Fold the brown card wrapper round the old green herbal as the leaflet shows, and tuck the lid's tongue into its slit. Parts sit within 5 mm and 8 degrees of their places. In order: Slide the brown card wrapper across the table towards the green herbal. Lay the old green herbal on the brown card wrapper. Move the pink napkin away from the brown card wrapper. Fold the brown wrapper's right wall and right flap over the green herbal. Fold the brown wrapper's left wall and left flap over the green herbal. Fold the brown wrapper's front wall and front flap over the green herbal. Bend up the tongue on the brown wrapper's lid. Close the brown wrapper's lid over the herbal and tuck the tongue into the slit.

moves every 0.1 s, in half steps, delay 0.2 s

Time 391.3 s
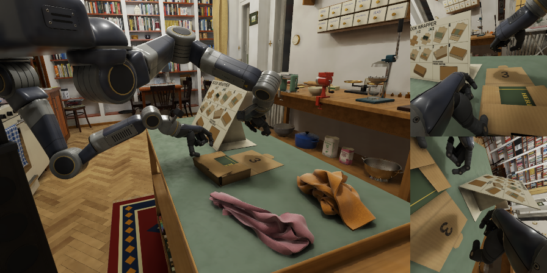C519 R550569448545586525451500587018t517524607i517570608m506543574r490540566l479539559e484493439 L500585446551584484442520421046t514498611i515418615m507456574r490460566l479461559e391580415

R484492490510500481500e455568534
Re476534515
Lt500501500
hold
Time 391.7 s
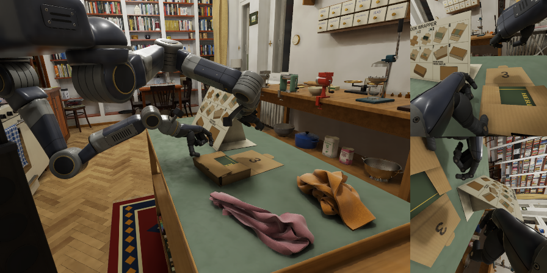C519 R545563445559574533451500587018t517524607i517570608m506543575r490540566l479539560e474500445 L500585446551584484442520421046t514498612i515418615m507456574r490460566l479461559e391579415

hold
hold
hold
hold
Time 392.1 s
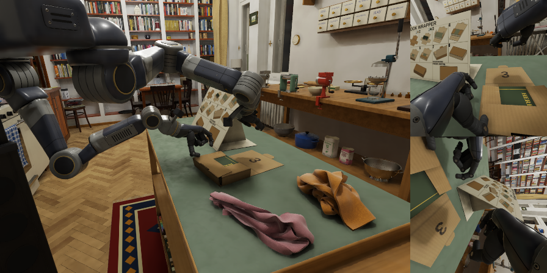C519 R545564445558574533451500587018t517524607i517570608m506543575r490540566l479539560e474501445 L500585446551584484442520421046t514498612i515418615m507456574r490460566l479461559e391580415

R517518507494500511500t500496500i500504500 L499514496501500502500
R529530515487500525500 L495518491
R534536518484500530500t499493500i499507499 L494522490
R534536518484500527500t499497500i499503500 L495524491503500503500
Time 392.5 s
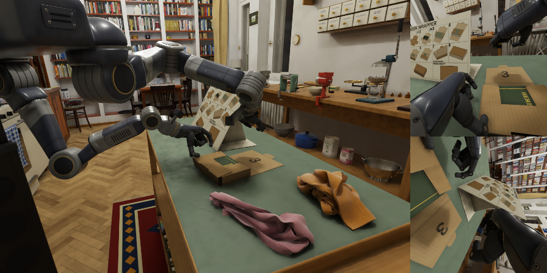C519 R547566446554579530451500587021t517522607i517572608m506543575r490540566l479539560e475502445 L500585445551585484442520421045t515497611i515418615m507456574r490460566l479461559e390580415

R534536518484500527500t498493504i498507504 L496522493
R534536518485500529500t499497502i499504502e543508479
R533536517485500529500t499493508i499508509
R532538515485500529500t500496505i500505506 Lt497507501
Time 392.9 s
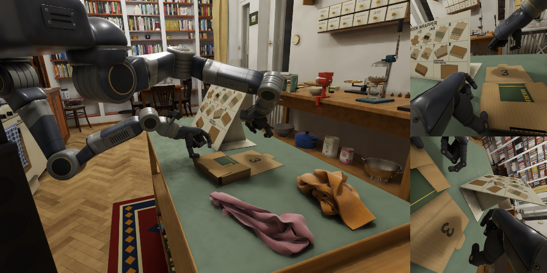C519 R553573450535592519451500587030t515515609i515579610m506543575r490540566l479539560e483506442 L498586444551585485442521421040t516492611i515418615m507456574r490460566l479461559e389580415

R529546515485502529500t500496506i500504506 Lt496507501
R529554515484502527500t500498503i500501502
R525556513485500526500
R519554513488500523500t500499502
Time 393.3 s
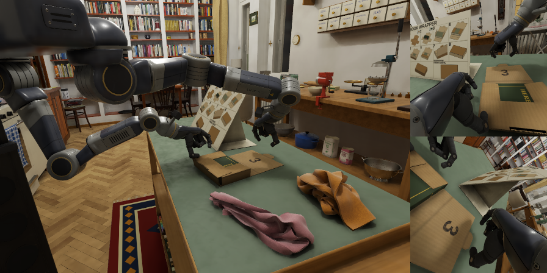C519 R558582452514599508451500587039t515510615i515585617m506543575r490540566l479539560e496512435 L498586444551585485442521421040t516492611i515418615m507456574r490460566l479461559e389580415

R512546508493500514500t500499501 Lt496507501
R508536506
R507524505
R505518503t500502496i500498496 Lt496507501
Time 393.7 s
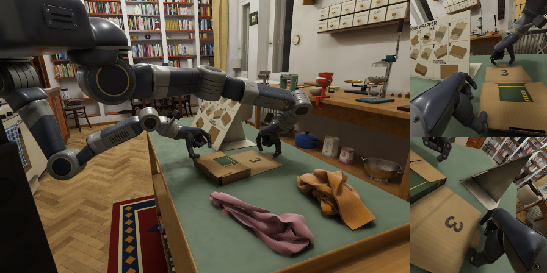C519 R560593453500600499451500587041t515509617i515585618m506543575r490540566l479539560e506522424 L499586444551585484442520421040t515492611i515418615m507456574r490460566l479461559e389580415

R506516500t500503500i500497500m500500499r500500499
R506516500t500507499i501494499m500500497r500500498l500500498
R506518500t500510499i501491499r500500497l501500497
R506522500t500512498i501489497m500500497r500500497
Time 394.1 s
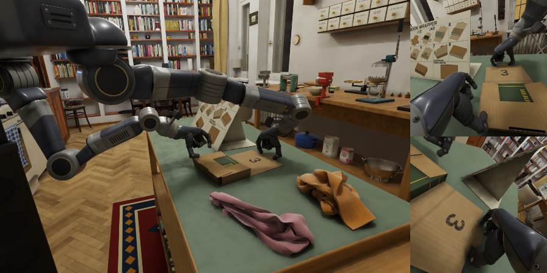C519 R561595453500600500451500587038t515510615i515583616m506543574r490540566l479539560e507524423 L498586444551585485442521421039t515491611i515418615m507456574r490460566l479461559e389580415

R505526503m500500497r500500497l501501497
R505526506t501508499m500500497r500500497
R505526503t501505499i500497499m500500497r500500497l500500498 Lt495507500
Rm500500497r500500497l500500498
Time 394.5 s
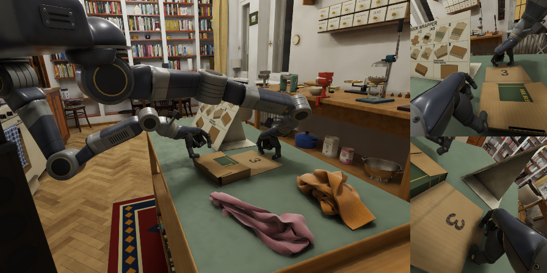C519 R561596453501600500451501587027t514517613i516575614m506543570r490540562l479540556e507525422 L498586444551585485442521421039t515491611i515418615m507456574r490460566l479461559e389580415

R507526502t501506498i500497498m500500497r500500497l500500498
Rt501507498m500500497l500501498
hold
Ri500496498m500501497r499501498l500501498
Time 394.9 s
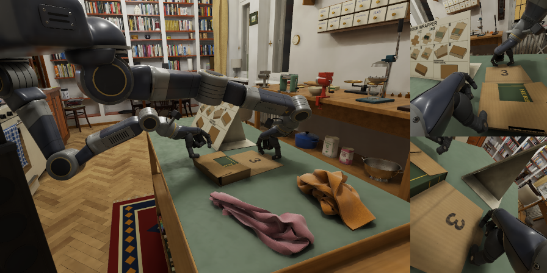C519 R561596454501600500451500587028t515516611i516575612m506543566r491540559l479540553e508525421 L498586444551585485442521421038t515490611i515418615m507456574r490460566l479461559e389580415

hold
R507520505
Rt501507499m500501499r500502499l500501499
hold
hold
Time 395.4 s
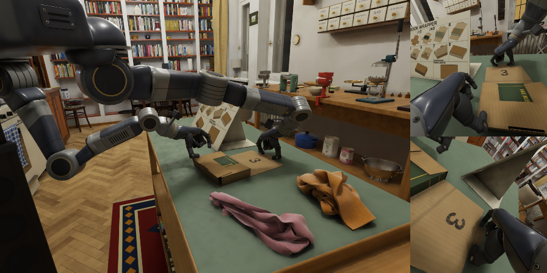C519 R561597454501600500451500587030t515515609i516575610m506545563r490541556l478542551e508525421 L498586444551585485442521421039t515491611i515418615m507456574r490460566l479461559e389580415

R505514503 Lt496508501
R505510503
R505506503t500508498i500496498r500501500
R505500503
R504494505503500495500e484476527
R503490503506500489500
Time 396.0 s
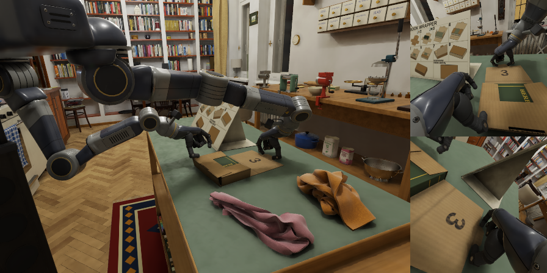C519 R561597454500600500451500587030t515515609i516575610m506545563r490542556l478542551e508525421 L499586444551585484442520421039t515491611i515418615m507456574r490460566l479461559e389580415

R501488502508500488500
R500486500508500485500 Lt496506500
R499484498510500484500
R499484498510500484500i501494498 Lt496507501
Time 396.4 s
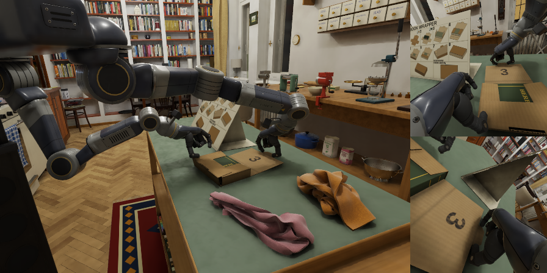C519 R561594454506600503451500587029t515516609i516576609m506545563r490543556l478542551e504521427 L499586444551585484442520421040t515492611i515418615m507456574r490460566l479461559e389580415

R500492500504500489500 Lt496507501
hold
R503506500500498500500
hold
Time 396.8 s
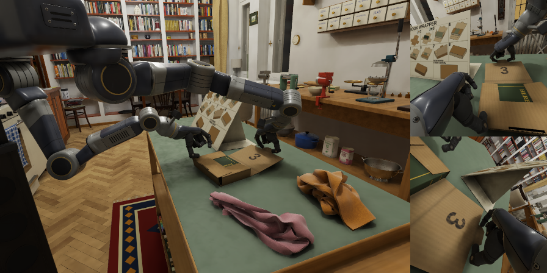C519 R561590453519598510451500587029t515516609i516576609m506545563r490543556l478542551e498517433 L499586444551585484442520421039t515491611i515418615m507456574r490460566l479461559e389580415

hold
R500486500506500489500
R495466497513500478500e459460535
R488458495516500473500e449454536
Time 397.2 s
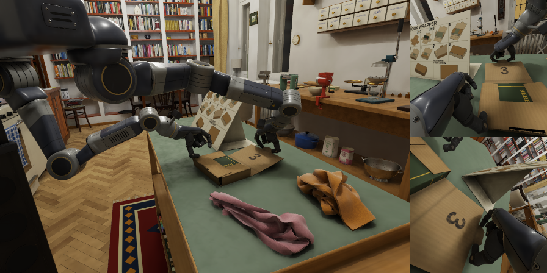C519 R561590453519598510451500587029t515516609i516577609m506545563r490543556l478542551e498517433 L499586444551585484442520421040t515492611i515418615m507456574r490460566l479461559e389580415

R483458493516500473500e447456533
R482462492513500473500e448462529
R480466489513500473500
R478468487515500474500e452486523
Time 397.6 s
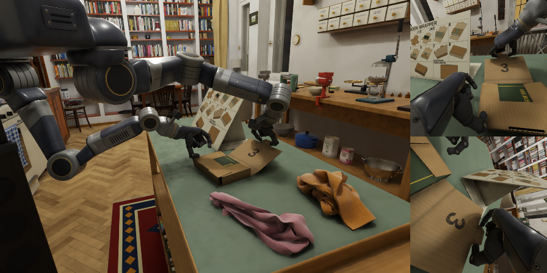C519 R558580452537591521451500587029t515517609i516577609m506545563r490543556l478542551e489510439 L499586444551585484442520421039t515491611i515418615m507456574r490460566l479461559e389581415

R477470486515500474500e453506522
R474474485513500475500e450514522
R473476484513500475500e455520518
R470480484512498477500e452538518
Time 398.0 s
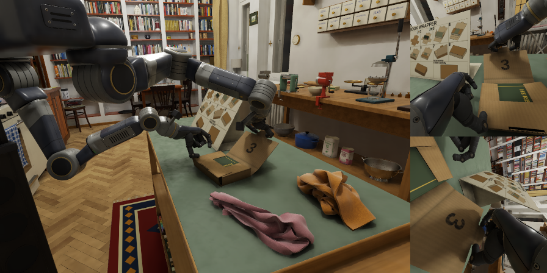C519 R553571450555578531451500587029t515517609i516577609m506545563r490543556l478542551e479507444 L499586444551585484442520421039t515491611i515418615m507456574r490460566l479461559e389580415

R467482483513500478500e451558513
R467484483511500480500e450570509
R470486484510498481500e456564504
R474492485510498484500e463556500
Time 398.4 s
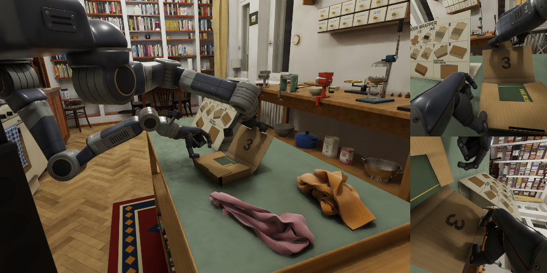C519 R548565446567564537451500587029t514516609i516576609m506545563r490543556l478542551e470516447 L499586444551585484442520421039t515491611i515418615m507456574r490460566l479461559e389581415

R480496489508500485500t501505499i501495499e466548498
R490500495505500490500t500502500i500498500e477528498
Rt500499501i500501501
Rt499498504i499502504
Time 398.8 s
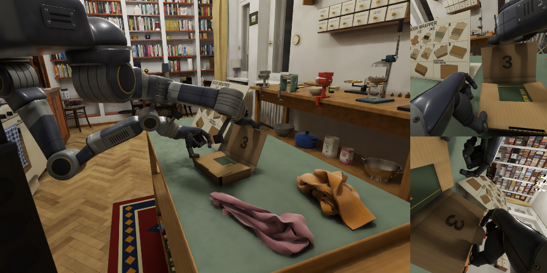C519 R540560442576549542451500587029t515516609i516576609m506545563r490543556l478542551e462529447 L499586444551585484442520421039t515491611i515418615m507456574r490460566l479461559e389580415

R503506500t499497505i500504506
R503506500t500493510i499508511m500499505r500499502l500498504
Rt501494508i500508509m500498507r500498506l500499503
Rt501495505i500506505m500499508r500499504l501498506
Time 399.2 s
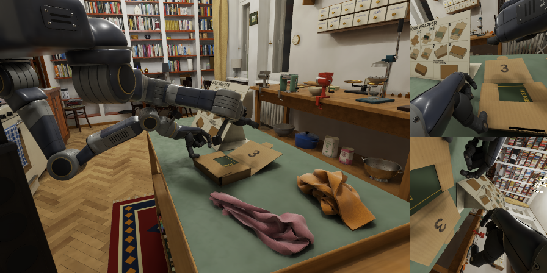C519 R540560442577548543451500587033t514514612i515579613m506545563r490543556l478542551e462530447 L499586444551585484442520421039t515491611i515418615m507456574r490460566l479461559e389581415

Rt500498502m500500506r500499503l500499503
Rt500498501i500501500m500500505r500498504l500500503
R507504502500500503500t500499499i500500499l500500502 Lt497507501
R519504507497504515500e504500499
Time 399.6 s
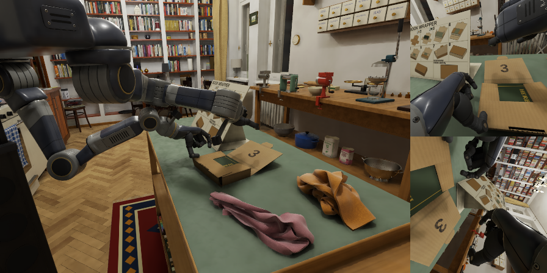C519 R540560442577548543451500587042t515508620i515587621m506544571r490541561l479540556e461530447 L499586444551585484442520421039t515491611i515418615m507456574r490460566l479461559e389581415

R535502512492508528500t500501499i500499500r500501502l501499503e513502497 Lt497507500
R541502514491510532500t500500499i500500499r500501501l500500501e520492499
R543502513492512533500t500501499i500499500r500501501l500500501
R540502513492512533500t500504500i500496500m500500499 Lt496507501
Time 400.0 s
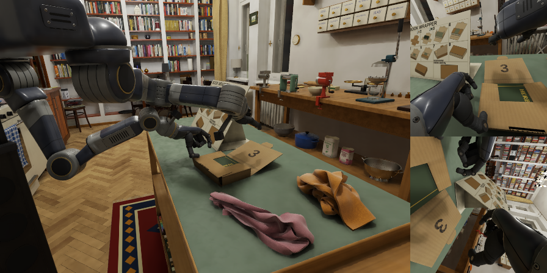C519 R543560443572557539453497588043t515507619i515587621m506543574r490539565l478539558e464531446 L498586444551585484442520421040t515492612i515418615m507456574r490460566l479461559e389580415

R539504514491512532500t500501498i500499498m500500501
R537508513491514532500t500503500i500497500m500500499
R538514510489516530500t500499497i499501496m500500501
R536520511491518529500t500501500i500499500
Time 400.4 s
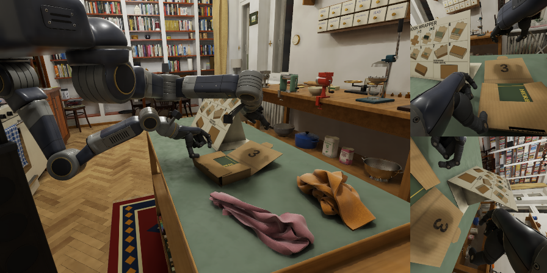C519 R551561446558576529463493593038t515510619i515584620m506543574r490540566l478540559e472526446 L499586444551585484442520421040t515492611i515418615m507456574r490460566l479461559e389580415

R535524512492518528500t500505500i500496500m500500498r500500498l501500498e522480494
R533526511491520526500t500499500i500501500m500501500r500500501l501500500
R532528509491520526500t500503499i500497499m500500499r500500499
R532530509491520526500t500498497i500502496m500500501r500500501
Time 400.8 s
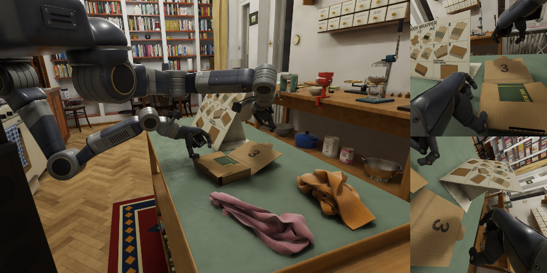C519 R558565448542589516477493597037t515511618i515583619m506543574r490540565l478540559e479523444 L499586444551585484442520421040t515492611i515418615m507456574r490460566l479461559e389580415

R531530508491520526500t500501500i500499500
R526532506491522526500t500498498i500502497m500500501
R522534504490524525500t500501500i500499500
R517540504489524520500t501505499i501495499m500500498r500500498l500500498 Lt496507501
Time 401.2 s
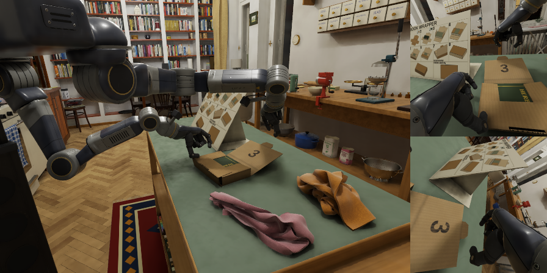C519 R562570449526596505491497600035t515512616i515582617m506544573r490540565l479539559e485522441 L499586444551585484442520421040t515492611i515418615m507456574r490460566l479461559e389580415

R513544502487526519500t500500499i500499500m500499500r499500500l500499500
R510546502487528519500t500503499i500496499m500500499r500500499l500500499e502502499
R508542503489526518500t499496498i499504498m500500501r500500501l500500502e502502499
R505526503494516511500r500500501l500500501
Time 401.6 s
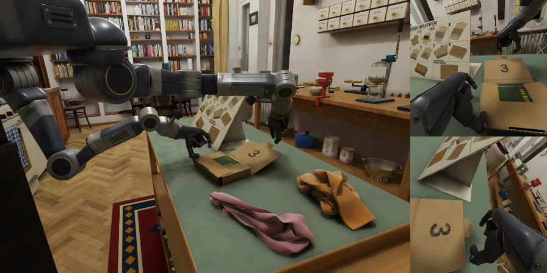C519 R565578449506600492512507599032t516514615i516579616m506544573r490540565l479539558e490524438 L499586444551585484442520421040t515492611i515418615m507456574r490460566l479461559e389580415

Rt500497499m500500501
hold
Lt496506500
hold
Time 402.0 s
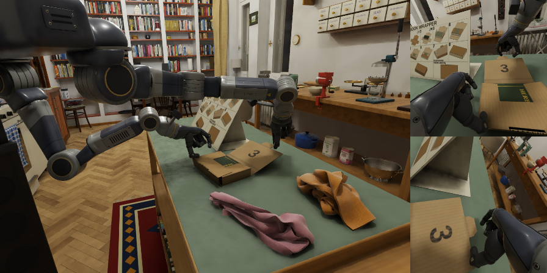C519 R566583449496599487524514596037t515511613i515583614m506543574r490540566l479539560e491525437 L499586444551585484442520421040t515492611i515418615m507456574r490460566l479461559e389581415

hold
R496522498497502500500
R490538498496504501500
R492546499494502502500
R499546498494502502500
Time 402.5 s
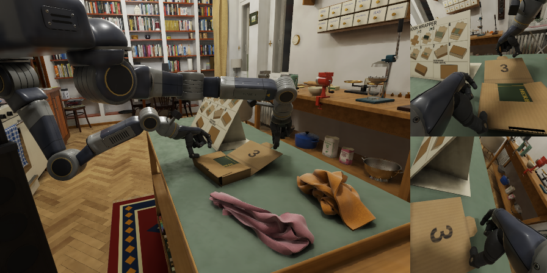C519 R565585449497599486524514596037t515511613i515583614m506543574r490540566l479539560e490526437 L499586444551585484442520421040t515492611i515418615m507456574r490460566l479461559e389581415

R499536498494500502500
R496524495496500501500
R496516495506500498500
R499512496517500496500
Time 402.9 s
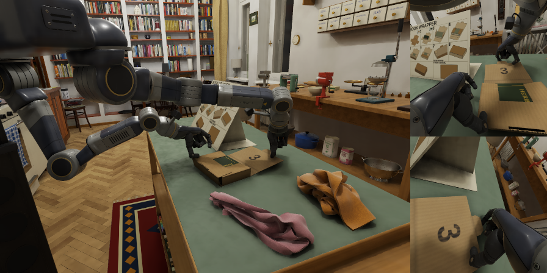C519 R563593448495598482525519595037t515511613i515583614m506543574r490540566l479539560e489530437 L499586444551585484442520421040t515492611i515418615m507456574r490460566l479461559e389581415

R498514494524500495500e490496506
R493514492524500495500e488494508 Lt495506501
R491510492517500496500i501498501
R491506492513500497500t501499501
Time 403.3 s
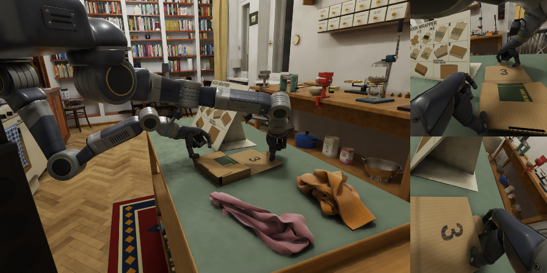C519 R562595447498600493526508596037t515511613i514584614m506543574r490540566l479539560e487531437 L499586444551585484442520421040t515492611i515418615m507456574r490460566l479461559e389581415

R488504492514498498500t501498501
R487504491514498498500i501497500
R485506489511500498500t502497501
R482506489i501497499
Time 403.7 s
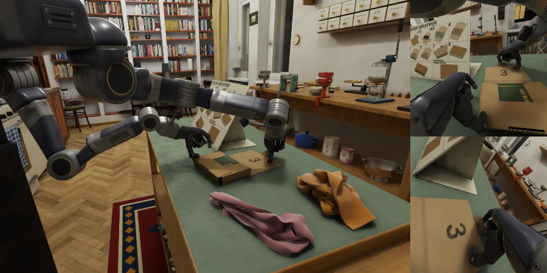C519 R560595446502600505526495597036t514512613i515584615m506543574r490540566l479539560e486531438 L499586444551585484442520421040t515492611i515418615m507456574r490460566l479461559e389580415

R484510490497500503500
R485512492493500504500t502497500i501496499 Lt496507501
R490512495494500502500
R497510497t502497500
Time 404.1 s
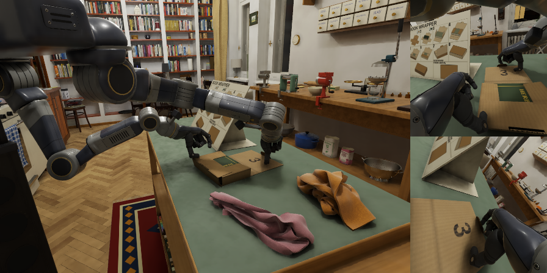C519 R556594444503600509526491596037t514512613i515584615m506543574r490540566l479539560e484531439 L499586444551585484442520421040t515492611i515418615m507456574r490460566l479461559e389580415

R507506499506498500500t502497501
R513504500514496498500e515490495
R517502501519498497500
R520502501517498496500
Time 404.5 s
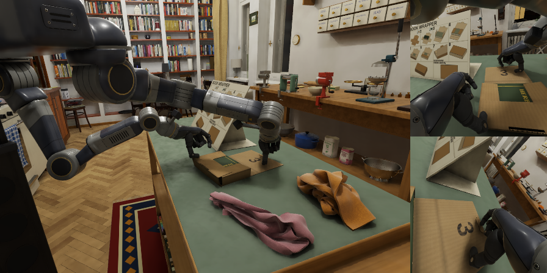C519 R555594443502600508525492596037t516510613i516581614m506543574r490540566l479539560e483532440 L499586444551585484442520421040t515492611i515418615m507456574r490460566l479461559e389580415

R528504502513494497500t498500500i500500501
R535506504507492499500i500501500
R527506503t497501500i499502500
hold
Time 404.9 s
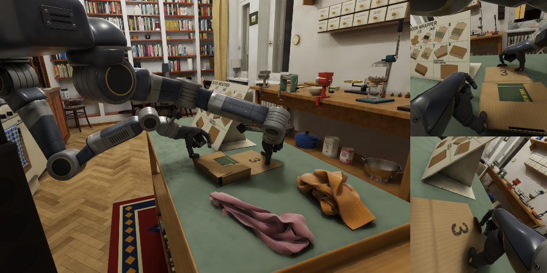C519 R558593444505598520522480595038t518509614i516581614m506543574r490540566l479539560e489531437 L498586444551585484442520421039t515491612i515418615m507456574r490460566l479461559e389581415

Rt497501500 Lt497507501
hold
hold
hold
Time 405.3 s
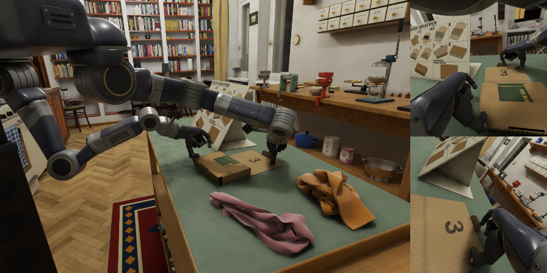C519 R561593444504598521520479596038t515510613i515582614m506543574r490540566l479539560e491531435 L499586444551585484442520421040t515492612i515418615m507456574r490460566l479461559e389581415

R518502487505492509500
R532500473509486519500
R540500463515486521500t501500500
R538500464523486517500
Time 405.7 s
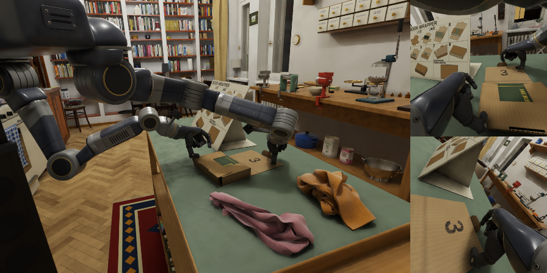C519 R562593443501597523519478596037t514510613i515582614m506543574r490540566l479539560e494531433 L498586444551585484442520421040t515492612i515418615m507456574r490460566l479461559e389581415

R532502475526488515500
R523502493526492515500
R507500515525496513500
R495500528519498510500e506496492
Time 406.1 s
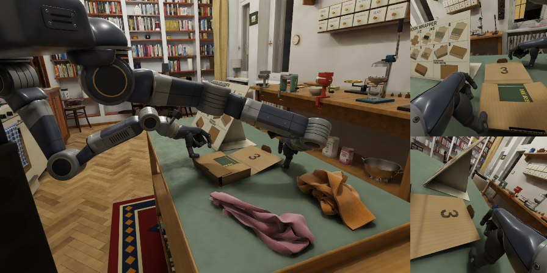C519 R569592437485592536512466593037t515510613i515582614m506543574r490540566l479539560e510533416 L499586444551585484442520421040t515492612i515418615m507456574r490460566l479461559e389581415

R491500532511500506500
R492492528
R489470515
R486446499
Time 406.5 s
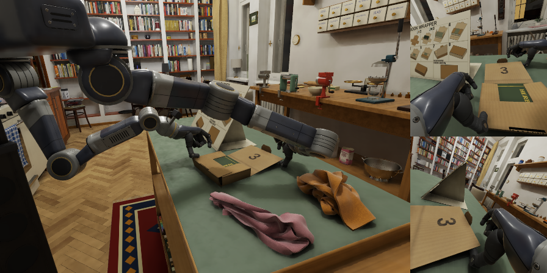C519 R567590442477585548514454588037t515510613i515582614m506543574r490540566l479539560e513533410 L499586444551585484442520421040t515492612i515418615m507456574r490460566l479461559e389580415

R478430487
R469424479e475448548 Lt496507501
R455430473e477448544
R444438466t500501500e472448540
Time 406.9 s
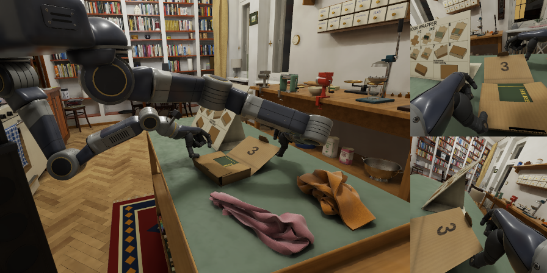C519 R564581442478585548514454588038t515510613i515582614m506543574r490540566l479539560e509527419 L499586444551585484442520421040t515492612i515418615m507456574r490460566l479461559e389580415

R436450460e481410524 Le483500502
R430464455e493376504
R421482455498498501500t501500500e489390496
R417494456494500500500t501499501i500501501e482414497
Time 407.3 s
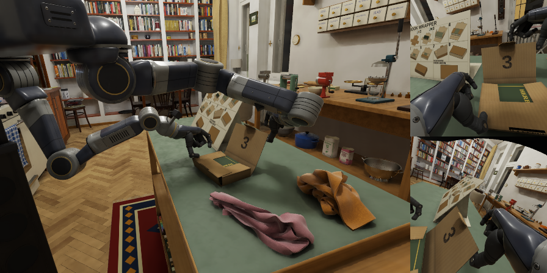C519 R551564434479585549514453587037t514511613i515582614m506543574r490540566l479539560e505513426 L499586444551585484442520421040t515492612i515418615m507456574r490460566l479461559e389580415

R419514462486502499500e476428502
R430532471476504500500t501497504i500504506e470438508
R450534488470506502500t502495508i500504507e457460524
R470530505467506505500t502497506i500503505e445474537
